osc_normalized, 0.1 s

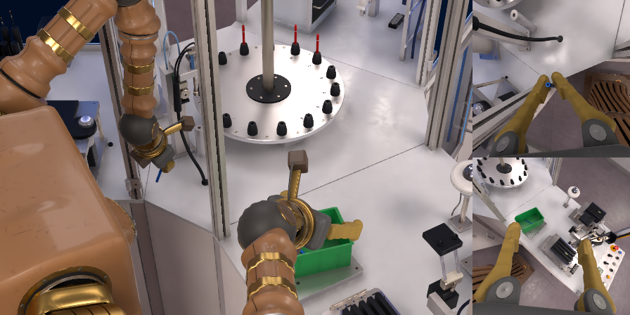R 421 -163 1324, 64 43 -64, 53 -85 -3, 100. L 360 336 1037, 30 35 -89, 29 -92 -26, 4. Camera -6 -807 2189, 30 65 -69, 89 -46 -4

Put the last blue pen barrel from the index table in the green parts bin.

[0.000, 0.000, 0.000, 0.000, 0.000, 0.000, -1.00, -0.082, -0.114, -0.003, -0.033, 0.042, -0.044, 1.00]
